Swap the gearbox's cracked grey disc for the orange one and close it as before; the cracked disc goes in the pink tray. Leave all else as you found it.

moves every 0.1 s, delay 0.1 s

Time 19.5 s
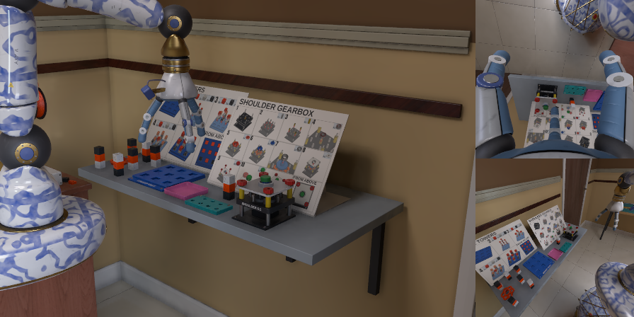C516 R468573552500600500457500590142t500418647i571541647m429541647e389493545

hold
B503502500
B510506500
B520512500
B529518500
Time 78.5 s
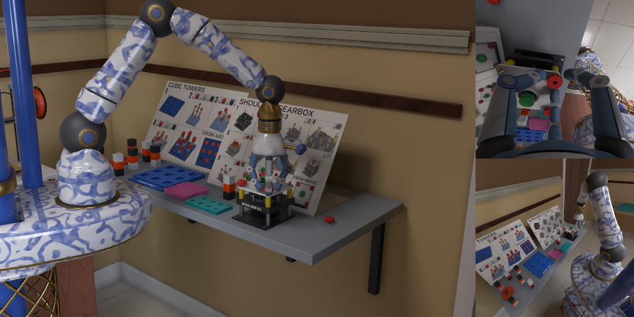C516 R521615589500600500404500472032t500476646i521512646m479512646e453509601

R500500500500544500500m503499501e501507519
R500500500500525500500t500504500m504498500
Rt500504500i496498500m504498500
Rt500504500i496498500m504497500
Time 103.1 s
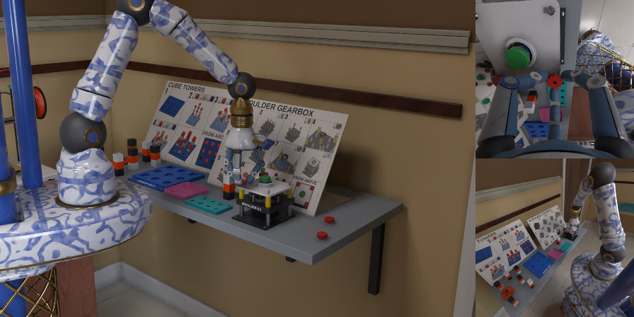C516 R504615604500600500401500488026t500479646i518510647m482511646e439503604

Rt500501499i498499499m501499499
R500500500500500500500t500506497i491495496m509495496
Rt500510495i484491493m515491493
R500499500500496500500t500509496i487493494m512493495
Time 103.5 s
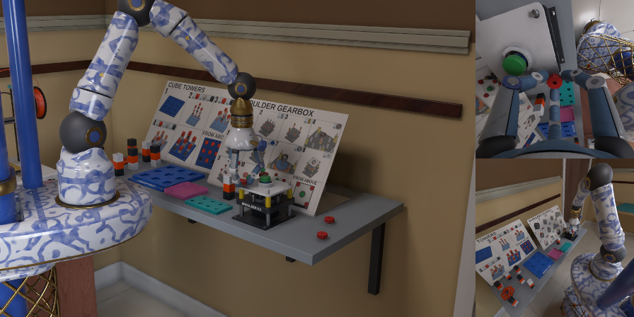C516 R504615604500600500400500492022t500481646i516509646m483510645e439503605

R500499500500477500500i489494495m510494496
R500499500500457500500
R500499500500447500500i489493494m511494495
R500499500500445500500t500509496i487492493m513494494
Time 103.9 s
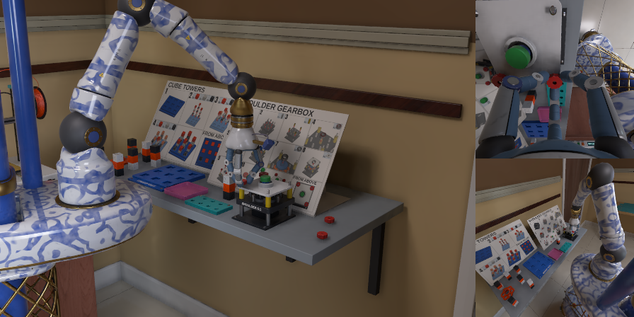C516 R504615604500600500413500451021t500481646i516509646m483509646e440502602

R500499500500445500500t500511495i486491492m515493493
R500499500500445500500i485491491m515492492
R500499500500445499500
R500499500500445499500
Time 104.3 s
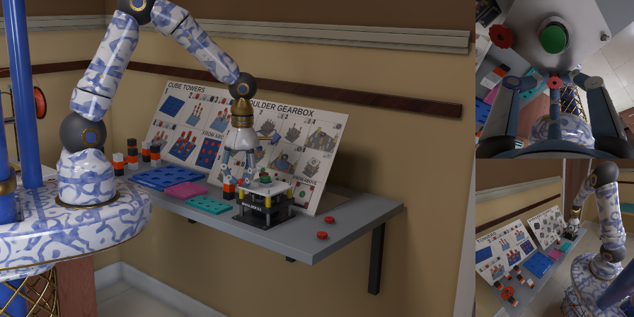C516 R504615604500600500476500403020t500481646i516509646m484509646e440501598

R500499500500445500500
R500499500500445500500
R500499500500445500500
R499499500500445500500
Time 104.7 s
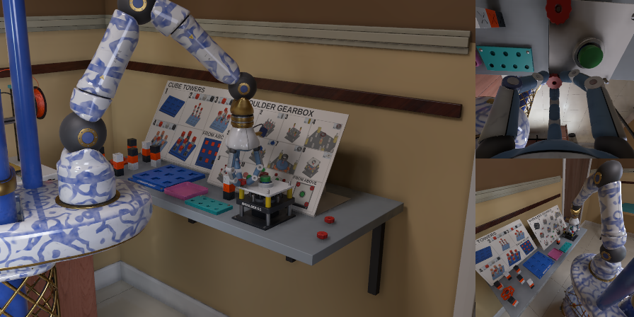C516 R504615604500600500555500416020t500481646i515509646m484509646e441501594

R500499500500445500500
R500499500500445500500
R500499500500445500500
R500499500500445500500
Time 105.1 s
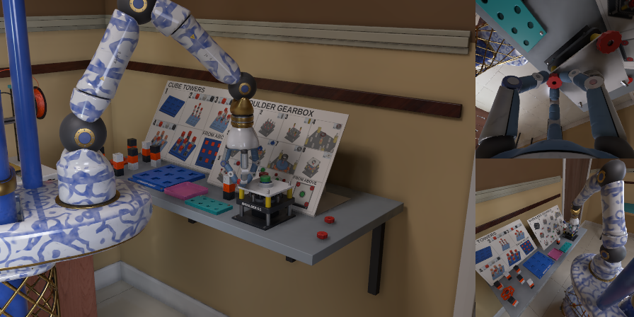C516 R504615604500600500598500483020t500481646i515509646m484509646e442501590

R500499500500446500500
R500499500499445500500i486490492m515493493
R500499500499445500500
R500499499500445500500
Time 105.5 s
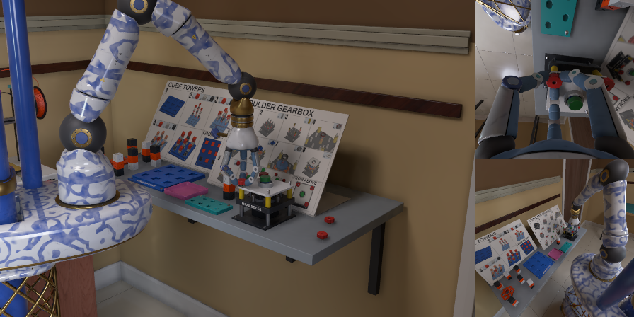C516 R504615604500600500580500560020t500481646i516508646m484509646e443501587

R500499499500445500500
R500499500500445500500
R500499500500445500500
R500499500500446500500
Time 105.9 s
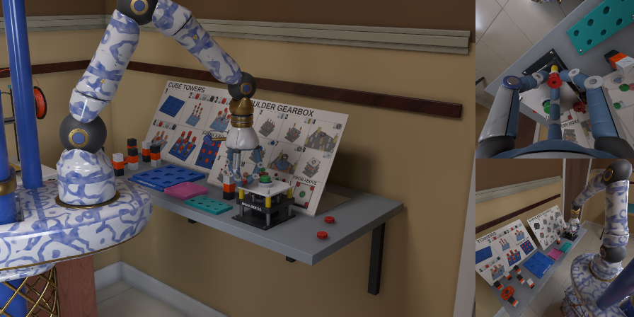C516 R504615604500600500511500599020t500481646i516508646m485509646e444501583

R500500500499445500500
R500500500499445500500
R500499500500445500500i484491491m513491492
R500499500500445500500
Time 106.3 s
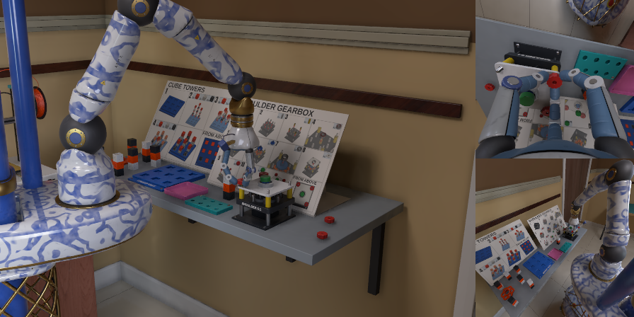C516 R504615604500600500435500576020t500481646i516508646m485509646e445501580

R501500500500445500500
R501500500500445500500
R501499500500446500500e504503486
R500500500500448500500t500509497i488493494m510494495e505505482
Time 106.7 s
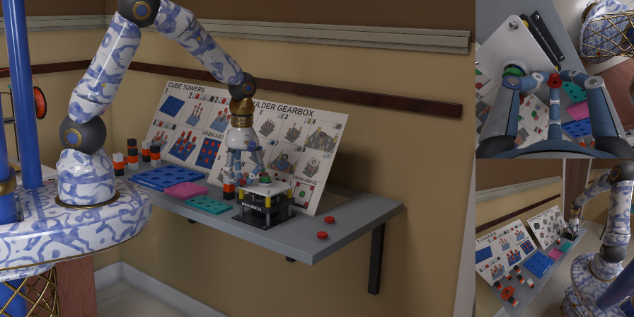C516 R504615604500600500400500504020t500481646i516508646m484509646e446502575

R500500500500463500500t500503499i496497498m504498498e505505483
R501500501500484500500t500499500i501500500m500501500e504504487
R501500501500515500500t500499500i501500500m499501500
R500500500500541500500t500498500i502500500m499500500
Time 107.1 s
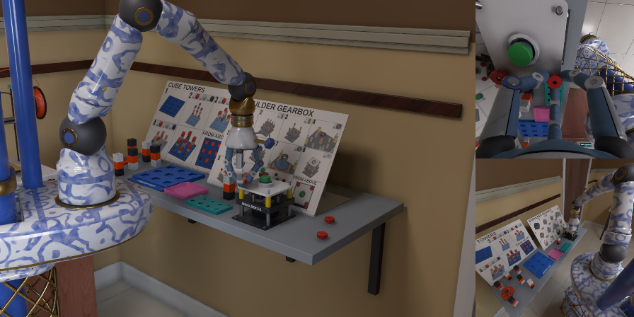C516 R504615605500600500406500465023t500481646i517509647m483510646e448504570

R500500500500553500500t500497500i502501500m498500500
R500500500500556500500t500494500i505504500m495501500
R500499500500556499500i505505500m495502500
R499499500500555499500i504503500m496502500
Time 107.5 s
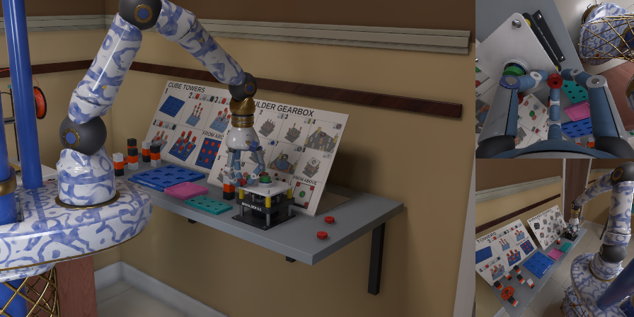C516 R504615604500600500409500540030t500476646i521511647m480511646e446502576

R499500500500556500500t500498500
R500500500501556500500
R501500500501556500500m499501501
R500499500500555500500
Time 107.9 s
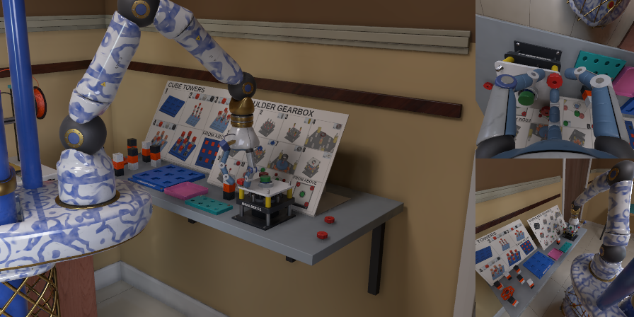C516 R504615604500600500468500595037t500473646i524513647m477513646e444501580

R500499500500555500500
R500500500500556500500
R500500499500556500500
R500500500500556500500
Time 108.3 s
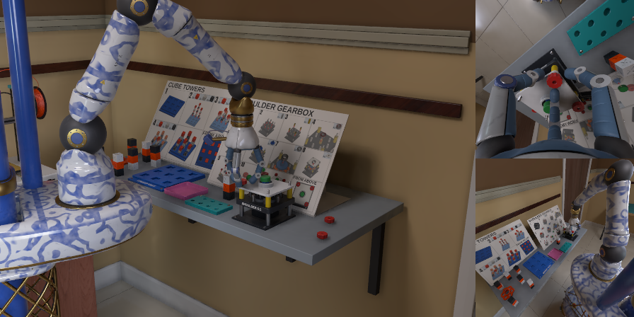C516 R504615604500600500548500588038t500473646i524513647m476514647e443501584

R500500500501556500500
R500500500501556500500
R500499500500555500500
R500499500500555500500
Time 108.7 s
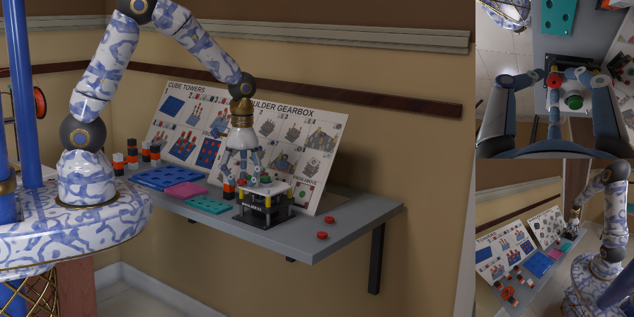C516 R504615604500600500597500524038t500473646i524513647m476514647e442501588

R500500500500556500500
R500500500500555500500
R500500500500556500500
R499500499501556500500
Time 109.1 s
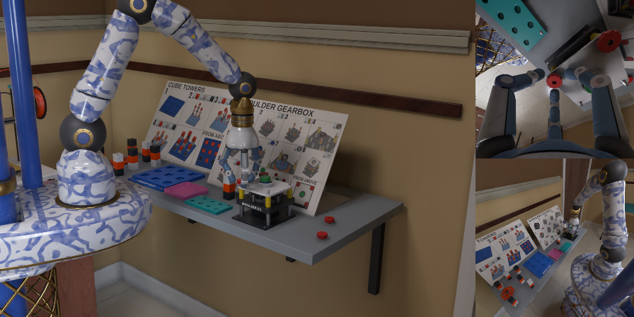C516 R504615604500600500583500445038t500473646i524513647m476514647e442501591

R500500499500556500500
R500499500500556500500
R500500501500555500500
R500500500500555500500
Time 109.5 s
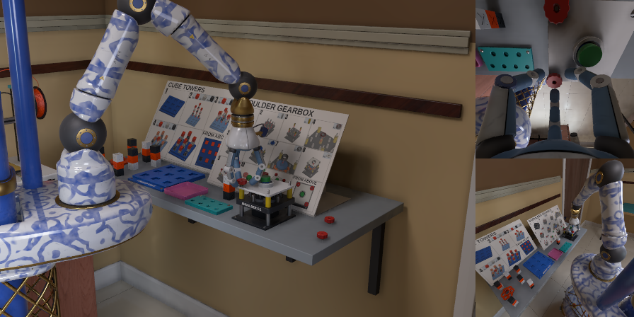C516 R504615604500600500515500401038t500473646i524513647m476514647e441501595

R500500500500555500500
R500500500500555500500t500502501i497499500m503498500
R499500500500556500500t500501500i497499499m504498499
R500500500500556500500t500505498i492496497m509495496
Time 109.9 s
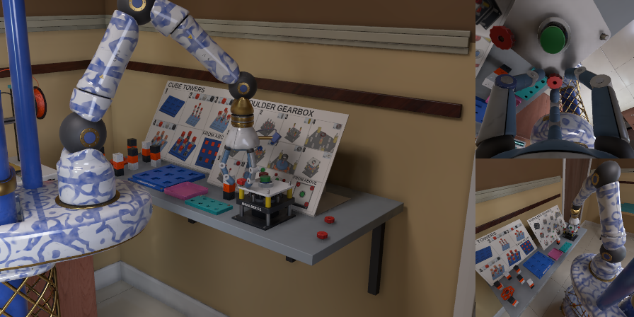C516 R504615604500600500438500422036t500474647i523513647m477513647e440502599

R500500500500556500500t500504500i496498500m504498500
R500500500500551500500m503498501
R500499500500533500500t500502501i499499501m497502501
Rt500504500i497498500m497501500
